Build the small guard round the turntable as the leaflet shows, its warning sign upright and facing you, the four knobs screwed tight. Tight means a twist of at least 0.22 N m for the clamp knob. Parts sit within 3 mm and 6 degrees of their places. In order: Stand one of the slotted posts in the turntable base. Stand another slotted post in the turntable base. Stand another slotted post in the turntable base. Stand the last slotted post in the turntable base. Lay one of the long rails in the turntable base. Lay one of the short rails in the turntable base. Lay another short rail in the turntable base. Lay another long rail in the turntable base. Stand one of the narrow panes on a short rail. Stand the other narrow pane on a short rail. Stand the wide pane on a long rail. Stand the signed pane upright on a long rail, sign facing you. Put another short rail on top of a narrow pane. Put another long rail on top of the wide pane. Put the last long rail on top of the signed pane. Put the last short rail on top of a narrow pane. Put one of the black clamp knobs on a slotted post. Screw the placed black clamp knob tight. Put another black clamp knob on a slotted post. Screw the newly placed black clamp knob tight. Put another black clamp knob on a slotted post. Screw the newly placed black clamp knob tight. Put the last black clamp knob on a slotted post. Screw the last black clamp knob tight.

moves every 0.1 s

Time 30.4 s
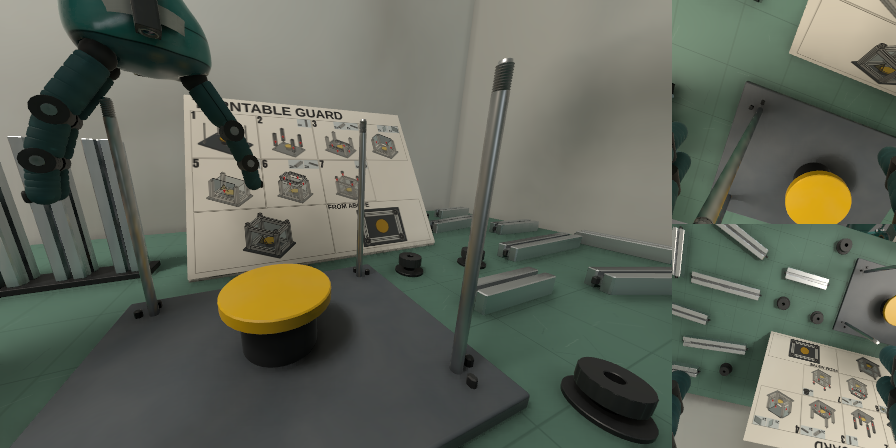C514 R551430335500600500423500437126t500425646i512574647m488574647e593408285 L461502303500600500577500563126t500575645i512426647m488426647e411460250 E459515

hold
hold
hold
hold
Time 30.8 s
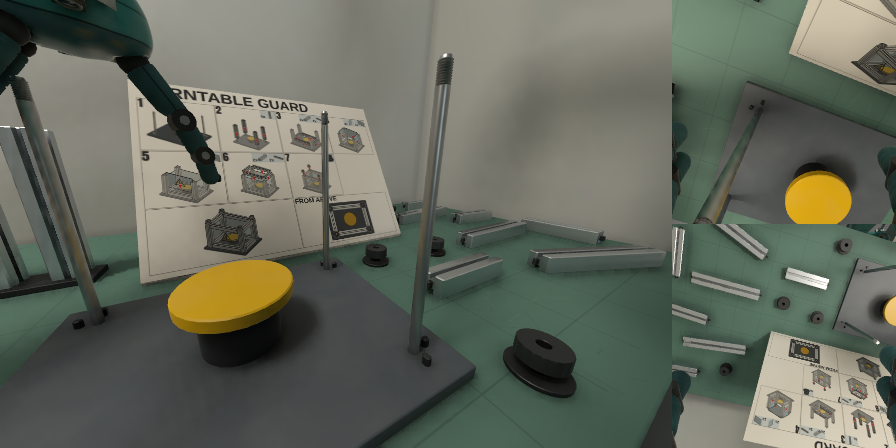C515 R539429339500600500431500428126t500425646i512574647m488574647e586407295 L453502297500600500569500572126t500575645i512426647m488426647e410459239 E454515

hold
hold
L501494500e501490499
L501487500e502479498
L500479501e503470496
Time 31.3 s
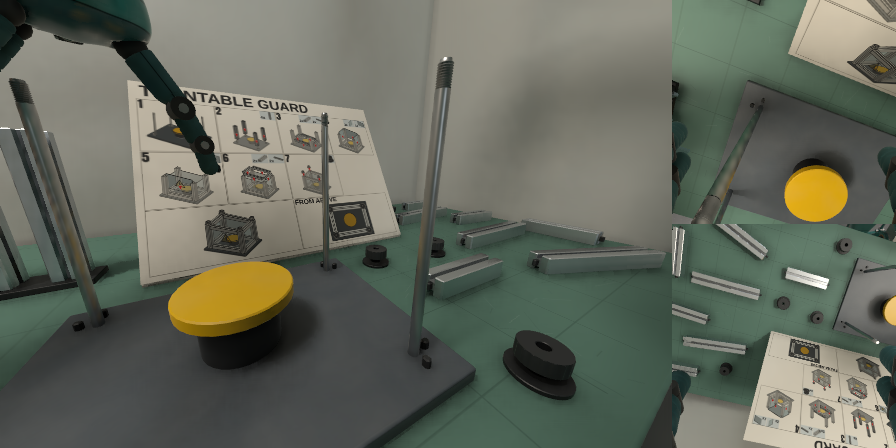C515 R539429339500600500431500428126t500425646i512574647m488574647e587407295 L454498297500600500569500572126t500575645i512426647m488426647e410455238 E454515

L500473501e504471497
L500464500e506471497
L499461499e508469495
L497462501500498500500e509470495
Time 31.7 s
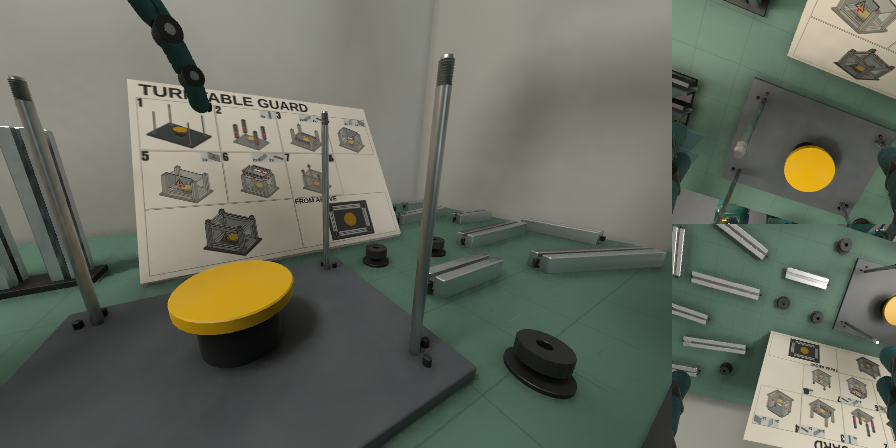C515 R539429339500600500431500428126t500425646i512574647m488574647e587407295 L453482297500600500569500572126t500575645i512426647m488426647e413441236 E454515

L494474502500494500500
L489487505500490500500
L485493507500486500500
L483499507500484500500
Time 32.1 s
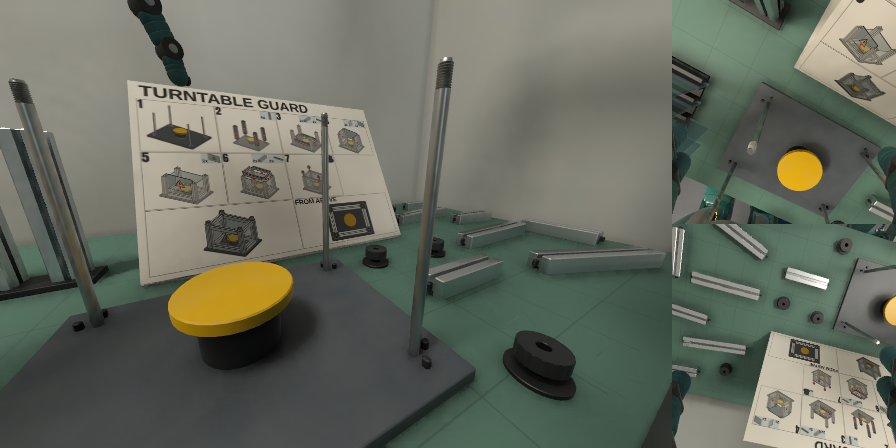C515 R539430339500600500431500428126t500425646i512574647m488574647e587408295 L448477299500600500556500583126t500575645i512426647m488426647e415437235 E454515

L484499507500484500500
L483500508500484500500
L483501508500484500500
L483501507500484500500
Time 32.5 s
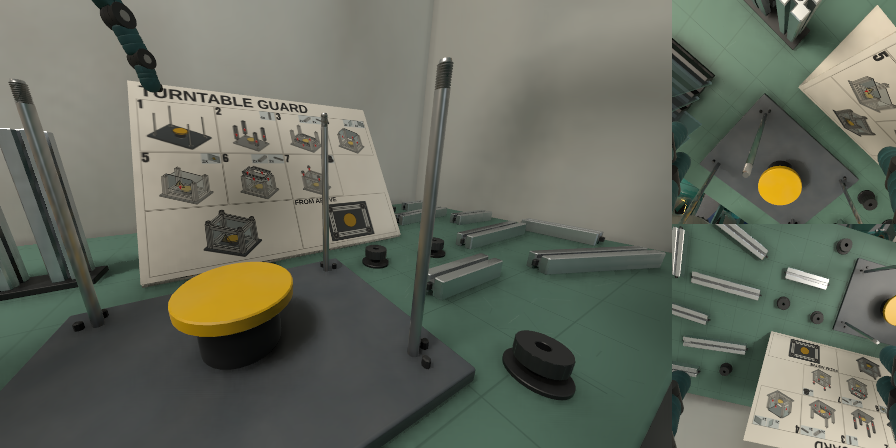C515 R539430339500600500431500428126t500425646i512574647m488574647e587408295 L441477303501600500534500594126t500575645i512426647m488426647e414437235 E454515

L483500507500485501500
L483500507500485501500
L484500508500484500500
L483500508500484500500
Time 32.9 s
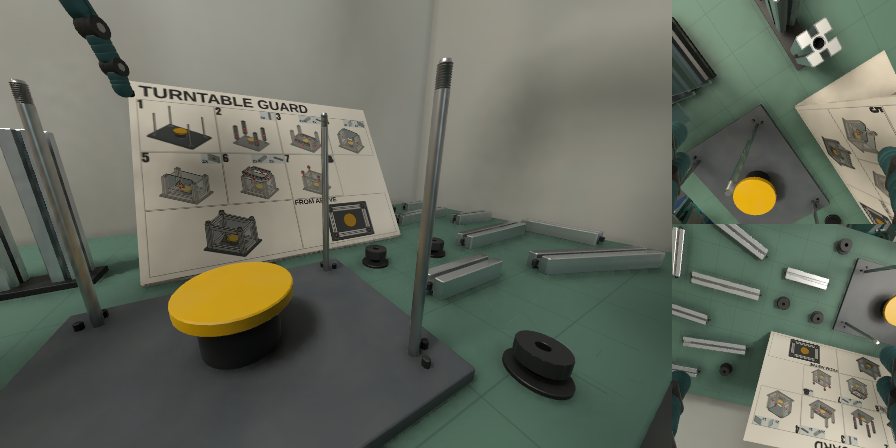C515 R539430339500600500431500428126t500425646i512574647m488574647e587408295 L433477306500600499510501599126t500575645i512426647m488426647e415437236 E454515

L483500508500484500500
L484500507501485500500
L485500507501485501500
L484501507500484501500
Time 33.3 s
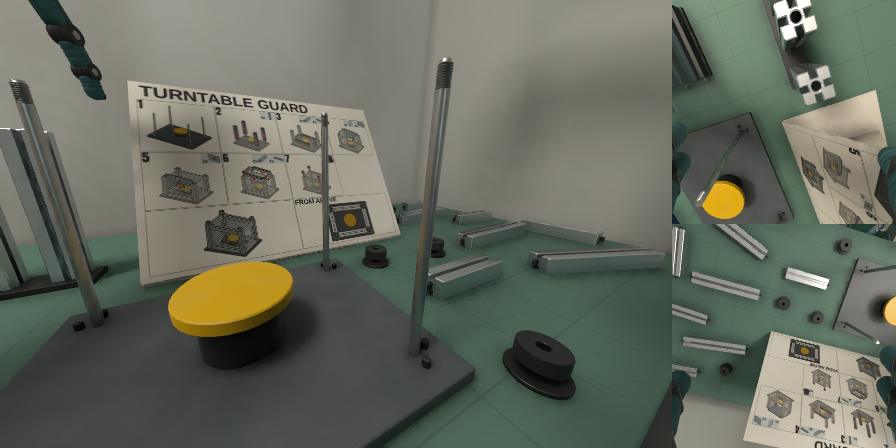C515 R539430339500600500431500428126t500425646i512574647m488574647e587408295 L426477309500600500487500599126t500575645i512426647m488426647e416437237 E454515

L484501508500484500500
L483500508500484500500
L484500507500485500500
L485500506500486500500
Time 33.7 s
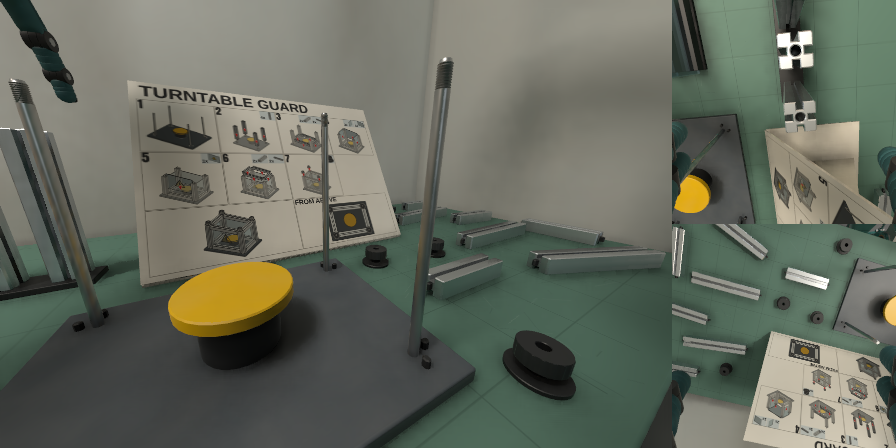C515 R539430339500600500431500428126t500425646i512574647m488574647e587408295 L419477312501600500464500593126t500575645i512426647m488426647e419438240 E454515

L487500505500488500500
L491500504500491501500
L494500503500494501500
hold
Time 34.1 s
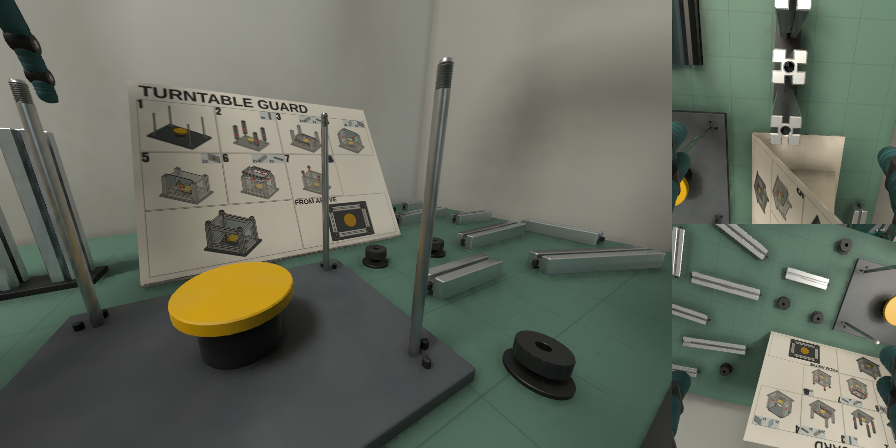C515 R539430339500600500431500428126t500425646i512574647m488574647e587408295 L416477314500600500452500588126t500575645i512426647m488426647e422438242 E454515

hold
hold
L499500500
L497500499500499500500 B499500498
L494500497 B498499495
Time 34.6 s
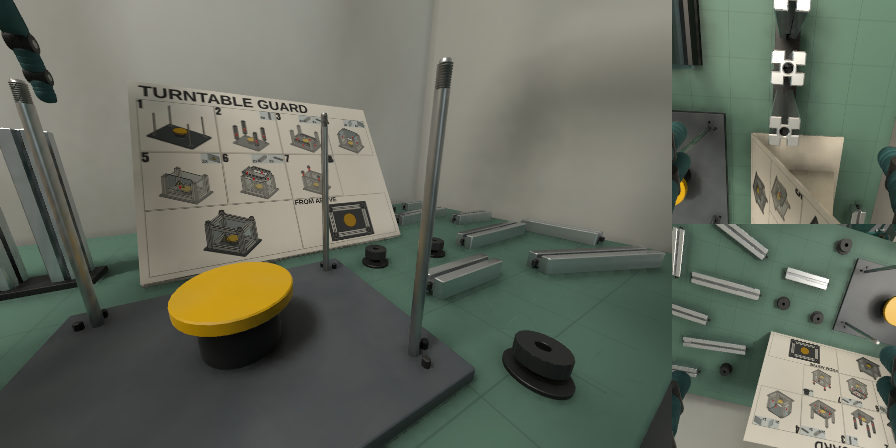C515 R539430339500600500431500428126t500425646i512574647m488574647e587408295 L415477314500600500452500588126t500575645i512426647m488426647e422438242 E454515

L492500495500499500500 B498498492
L490500493500498500500 B497498490
L487500492500497500500 B496498488
L484500490500497500500 B495498486
